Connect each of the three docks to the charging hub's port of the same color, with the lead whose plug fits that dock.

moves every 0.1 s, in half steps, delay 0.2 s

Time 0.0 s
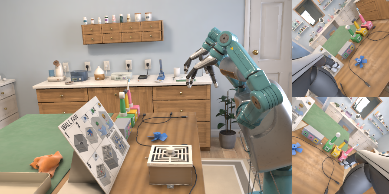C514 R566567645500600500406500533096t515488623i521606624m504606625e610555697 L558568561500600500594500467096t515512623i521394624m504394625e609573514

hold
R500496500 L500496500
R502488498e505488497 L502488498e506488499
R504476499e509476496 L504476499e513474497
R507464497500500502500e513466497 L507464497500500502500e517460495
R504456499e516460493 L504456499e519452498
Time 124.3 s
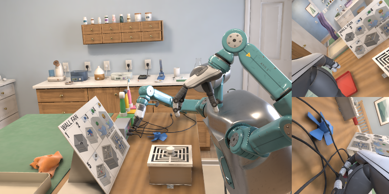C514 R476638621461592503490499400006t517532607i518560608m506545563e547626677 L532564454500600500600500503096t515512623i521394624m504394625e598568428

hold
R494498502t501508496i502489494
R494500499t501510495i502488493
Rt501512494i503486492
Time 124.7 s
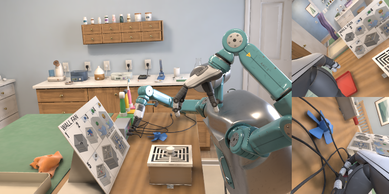C514 R475638621462592503490499400006t518532607i518560608m506545563e546626676 L532564454499600500600501503096t515512623i521394624m504394625e598568428

R496502501t500514493i503485491
R497504499t500516491i501484489
R499502498t501517491i498484489
hold
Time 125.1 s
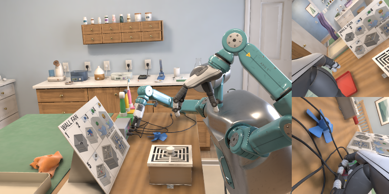C514 R474638622462592503490499401006t518531607i522559608m506545563e546626676 L532564455499600500600501503096t515512623i521394624m504394625e598568428

hold
R495500503
hold
hold
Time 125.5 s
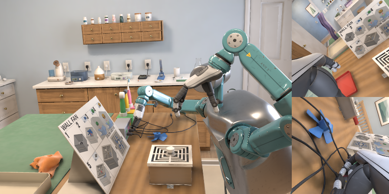C514 R475638621462592503490499400006t518531607i518560608m506545563e546626676 L532564454499600501600501503096t515512623i521394624m504394625e598568428

R492498503501500497500
R491498504499498496500
R487498506500498493500
R487498506500498493500
R487498506
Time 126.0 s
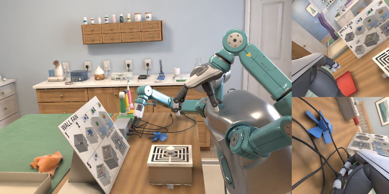C514 R474638621464593502492499400006t519531607i518560608m506545563e543626675 L532564454499600501600501503096t515512623i521394624m504394625e598568428

R488502508
R488502508
R486502507
hold
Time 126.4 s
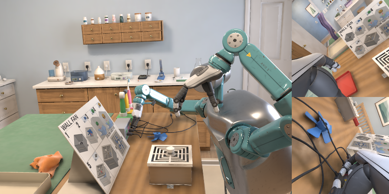C514 R473638621466594502493499400006t520532607i518560608m506545563e542626674 L532564454499600501600501503096t515512623i521394624m504394625e598568428

hold
hold
Rt498516491
R496502505
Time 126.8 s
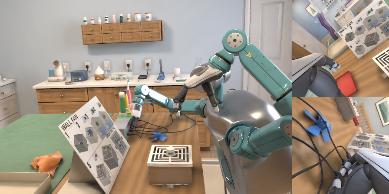C514 R472638622466594502493499400006t520532607i518560608m506545563e541626674 L532564454499600501600501503096t515512623i521394624m504394625e598568428

R501502504
R502502503
R504500502
R506500501
hold
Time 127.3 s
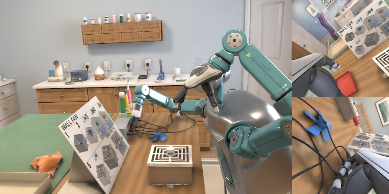C514 R473638622466594502492499400006t519532607i518560608m506545563e542626674 L532564454500600501600500503096t515512623i521394624m504394625e598568428

R504500499
hold
Rt499516491i504482488
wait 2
Rt500509496i502490495
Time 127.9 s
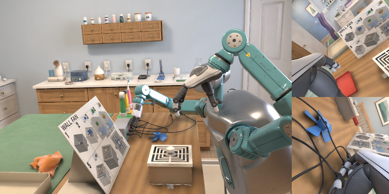C514 R473638622466594502492499400006t518532607i518560608m506545563e542626674 L532564454500600500600500503096t515512623i521394624m504394625e598568428

Rt501500500i500499500
Rt501499500i500501500
Rt501498500i500502500
Rt500497500i500502499
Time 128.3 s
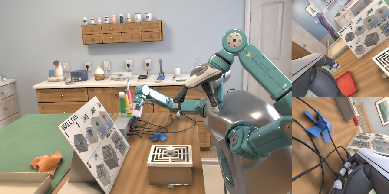C514 R473638622466594502492499400007t518531607i518561609m506545563e542626674 L532564454500600500600500503096t515512623i521394624m504394625e598568428

Rt500497501i500503500
Rt499496500i499504500
Rt499499499m500499505
hold
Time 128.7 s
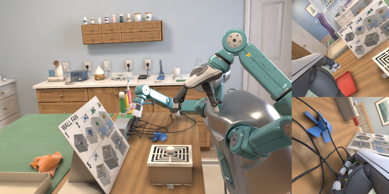C514 R473638622466594502492499400013t518527608i518564609m506545563e542626674 L532564454500600500600500503096t515512623i521394624m504394625e598568428

Ri500501499m500499505
R504490499
R514472500
R527452504499502498500t500498500i500503500m500500503
